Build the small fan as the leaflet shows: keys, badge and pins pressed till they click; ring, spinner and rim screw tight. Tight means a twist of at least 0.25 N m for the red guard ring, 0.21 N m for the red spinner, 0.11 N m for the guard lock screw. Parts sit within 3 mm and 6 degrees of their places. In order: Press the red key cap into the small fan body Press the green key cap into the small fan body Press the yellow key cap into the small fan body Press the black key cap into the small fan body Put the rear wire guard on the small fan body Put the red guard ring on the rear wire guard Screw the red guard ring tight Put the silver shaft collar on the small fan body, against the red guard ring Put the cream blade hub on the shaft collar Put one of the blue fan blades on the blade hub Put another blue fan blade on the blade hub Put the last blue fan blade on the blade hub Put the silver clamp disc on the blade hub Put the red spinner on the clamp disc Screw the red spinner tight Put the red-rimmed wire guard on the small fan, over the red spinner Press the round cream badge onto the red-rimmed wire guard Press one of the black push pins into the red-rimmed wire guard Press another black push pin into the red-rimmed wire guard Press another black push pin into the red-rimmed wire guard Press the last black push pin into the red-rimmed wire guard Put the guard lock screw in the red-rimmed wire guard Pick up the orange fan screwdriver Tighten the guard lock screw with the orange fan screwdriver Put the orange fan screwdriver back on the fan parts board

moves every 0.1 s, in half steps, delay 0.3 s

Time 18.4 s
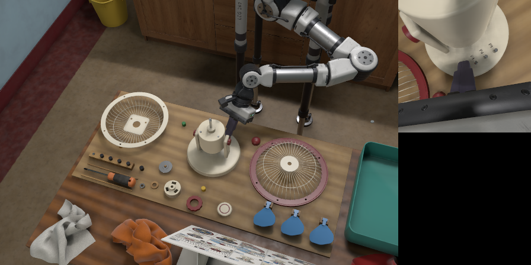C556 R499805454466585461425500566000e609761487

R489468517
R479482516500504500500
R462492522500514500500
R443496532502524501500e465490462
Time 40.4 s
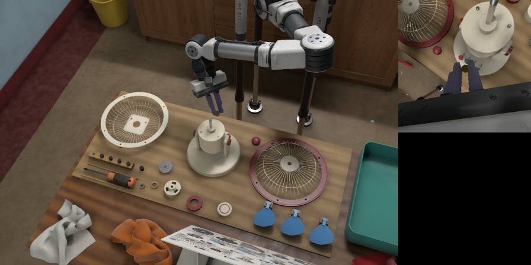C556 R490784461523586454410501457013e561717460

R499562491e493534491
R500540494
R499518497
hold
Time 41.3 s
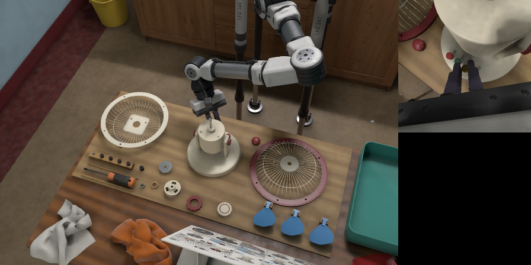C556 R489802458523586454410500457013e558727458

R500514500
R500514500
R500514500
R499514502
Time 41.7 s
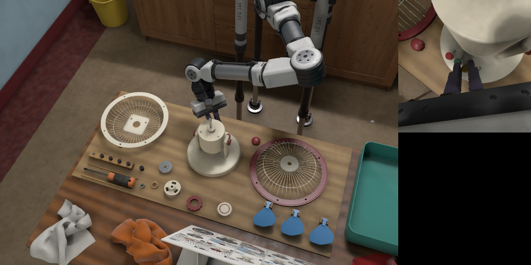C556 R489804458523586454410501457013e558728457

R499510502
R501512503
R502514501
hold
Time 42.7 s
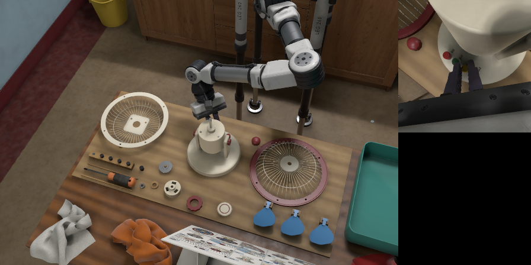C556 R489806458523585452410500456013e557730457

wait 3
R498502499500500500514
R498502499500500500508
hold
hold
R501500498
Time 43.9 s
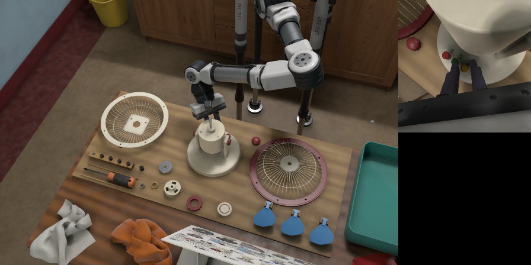C556 R489807457523585452410500456021e557730457

R469468514501496498500
R440466512501490498509e427474495
R409476505502484501500e396466498
R388486491502480501500e382486501
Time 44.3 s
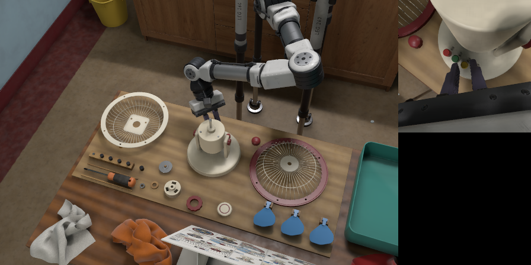C556 R486802460523586454410500455021e554729457

R384494474500478500500e387510505
R386498462500478500500e389520512
R388500452499478502500e398522518
R390502445499478502500e399520525
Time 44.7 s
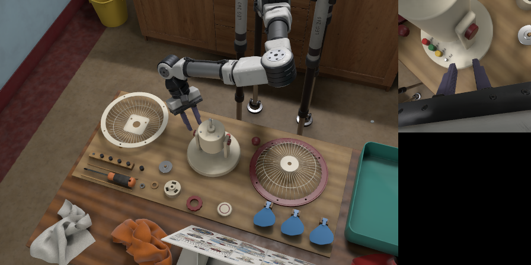C556 R464799458530586459418501443030e531726457

R394504442499480502500
R397502443499482502500
R402502447499482502500
R412502450499484502500
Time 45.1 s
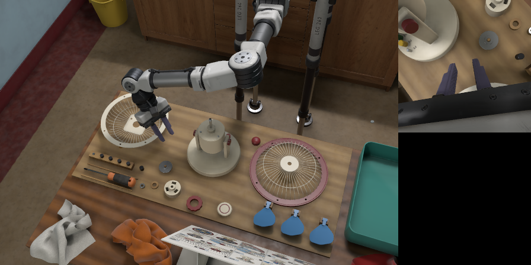C556 R441799448536586464428501430030e508731463

R428506459499486502500
R441508463497488501500
R462514469497492501500
R487520478
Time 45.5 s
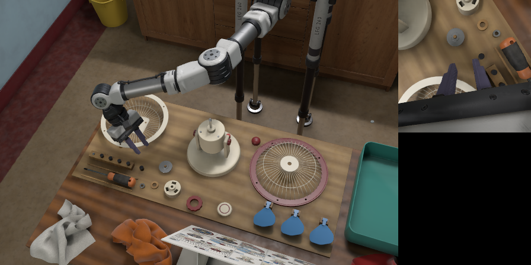C556 R422799438540587470438502422030e486737475

R501518485
R503510492
hold
hold
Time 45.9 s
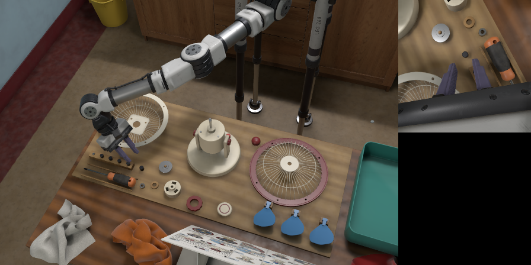C556 R417803434540587471441501419030e477742483

hold
R506508496
R511516493499500497500
R519528490
R522534487
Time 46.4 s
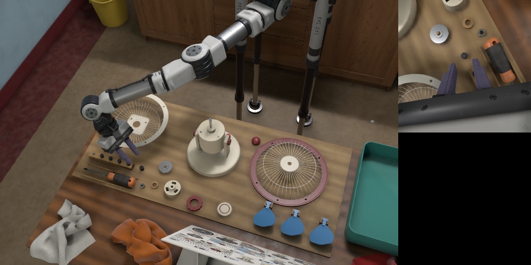C556 R417803433540587471441501420030e478742483

R522532487498498499500
R514526490e511506493
R509520493e508502496
R507514494
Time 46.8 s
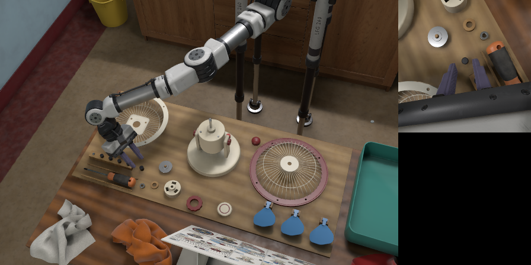C556 R422809431541586470441501419030e481745480

R506508496
hold
hold
R499500502500500500470
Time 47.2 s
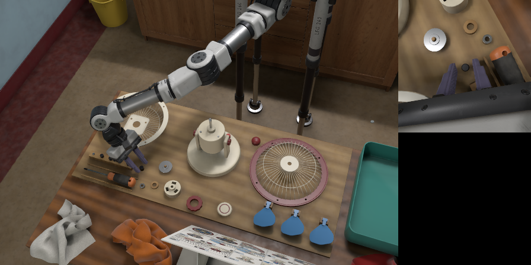C556 R424813429542586470441500419030e482746479

hold
hold
hold
hold
hold
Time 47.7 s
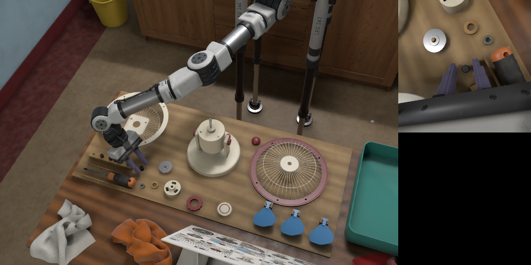C556 R424813429542586470441500419026e482746479

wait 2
R499488502500502500500
R500478506500504500500
R517474519500510500500
R537478533500518500500
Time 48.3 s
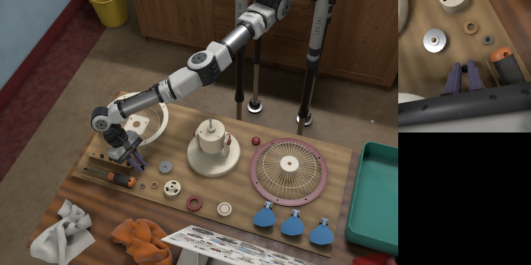C556 R424813429542586470441500419013e482745479

R555478542500524500500e591458438
R566480552503528499500e597452446
R577480558503532499500
R586478561503534499500
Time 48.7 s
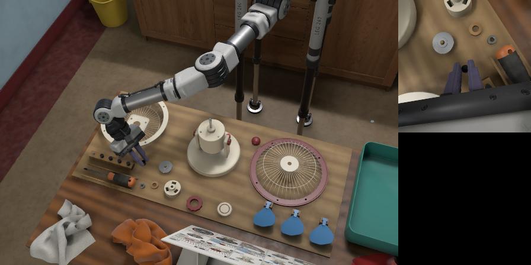C556 R428808434538586465433500426013e496739468

R596482563503530499500
R603488557501524498500e600466477
R608494548501516498500e600470483
R611498539e593480490
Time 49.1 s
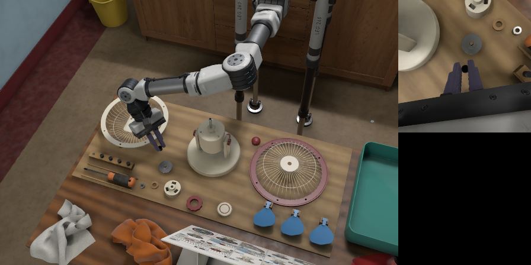C556 R445803446529586457417500444013e518730459

R609502534e589484495
R600502528e581486500
R582502521e567488503
R555500514
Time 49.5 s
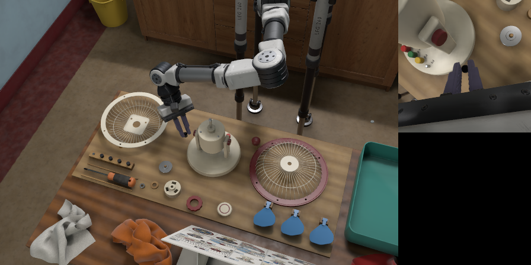C556 R468802456525586455412500452013e538725457

R531500507
hold
hold
hold
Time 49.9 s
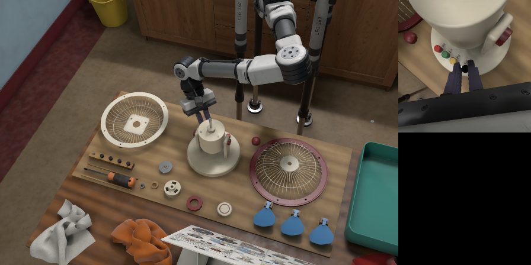C556 R483802460525586455412500452013e549723457

R500504500
R502508501
R502512501
R500514500
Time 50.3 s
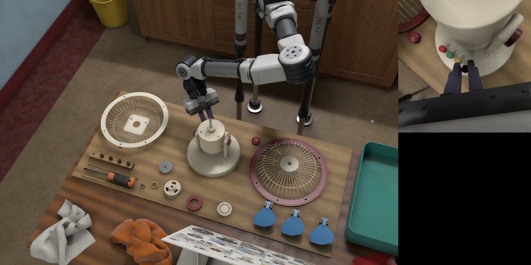C556 R484803460525586455412501452013e550723457

R500514500
R500514500
R500516500
R501516498
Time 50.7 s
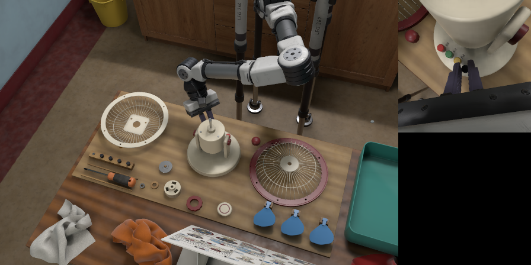C556 R484805460525586455412501452013e549725457

hold
R502506501
R502510501
R502512501
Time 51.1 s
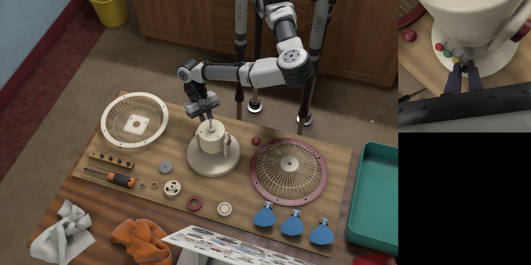C556 R484807460525586455412500452013e549726456

R502512501
R502512501
R502514501
hold
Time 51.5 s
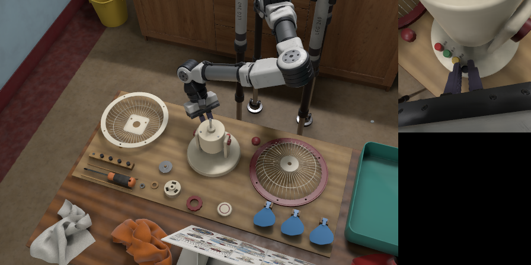C556 R484807460525585454412500452013e549726456

hold
R502516501
hold
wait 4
R502518501
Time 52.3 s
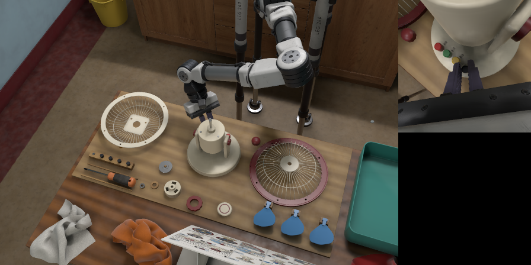C556 R484807460525585454412500452013e548727456

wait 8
R499502497500500500514
R499502497500500500507
hold
hold
hold
R502500501502500501500
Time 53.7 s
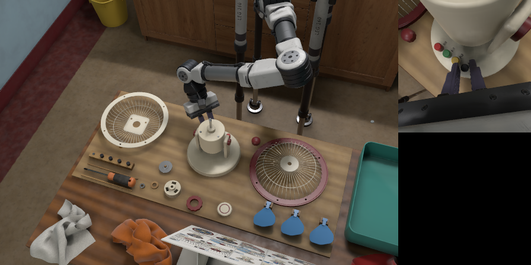C556 R484807460525585454412500452027e548727456

R504494500504500501500
R503482499
R503476499
R503478499
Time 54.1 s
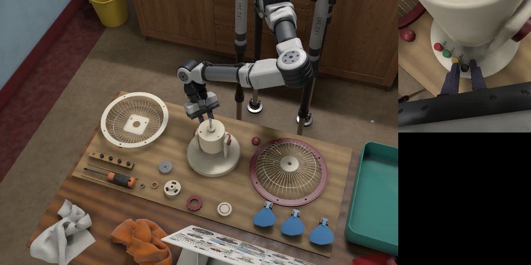C556 R484807460525586455412500452020e549727456

R501484498
hold
hold
R500502500500500500480
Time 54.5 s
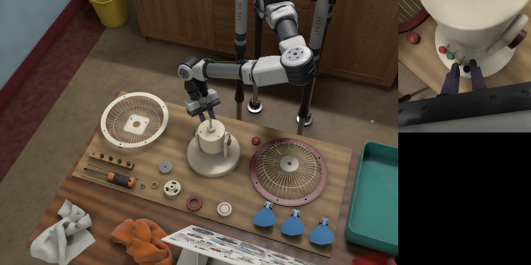C556 R485802459525586455412500452020e551724457

hold
hold
hold
hold
hold
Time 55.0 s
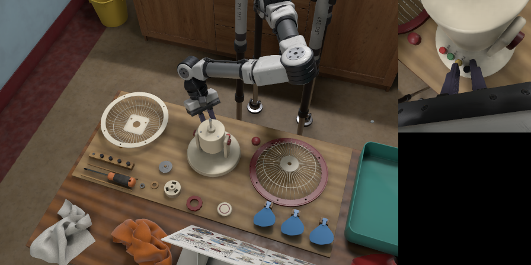C556 R485802459525586455412500452008e551724457

hold
R500504500
R500508500
R500510500
R500510500
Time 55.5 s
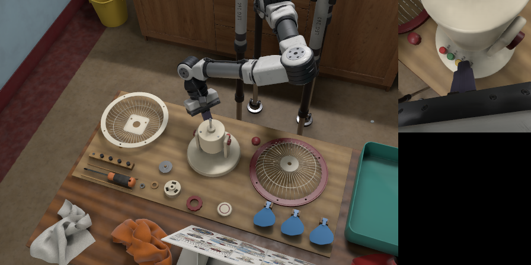C556 R485803459525586455412500452000e551724457

R500508500
hold
hold
hold
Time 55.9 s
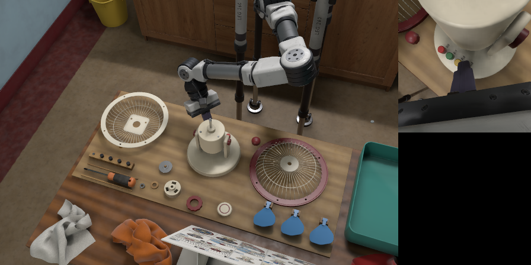C556 R485805459525586455412500452000e551726457

R500502500
R500508500
R500512500
R500514500
R500516500
hold
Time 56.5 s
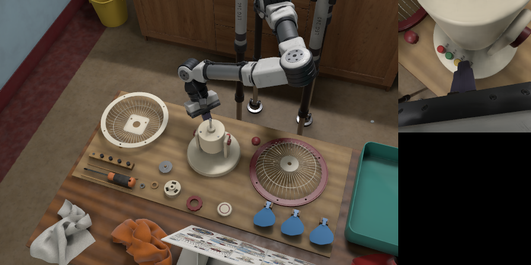C556 R485805459525586455412500452000e551726457

hold
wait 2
R500514500
hold
hold
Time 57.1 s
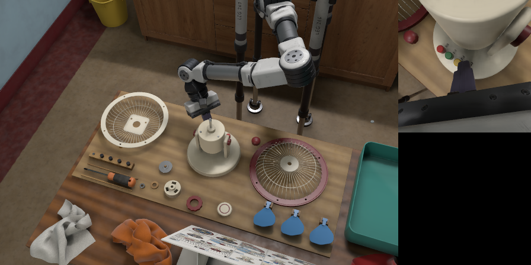C556 R485805459525585454412500452000e550727456

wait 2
R496494505
R494484511
R493458512
R493432512
R495406509e507448511
R499392502e515436516
R500384500e517438519
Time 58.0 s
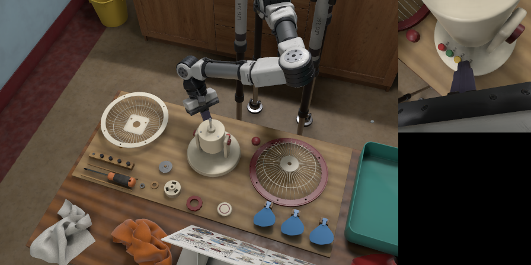C556 R483799461525586455412500452000e550723457

R500384500e514444520
R500390500e509448521
R500402500e510456519
R500428500e503468514
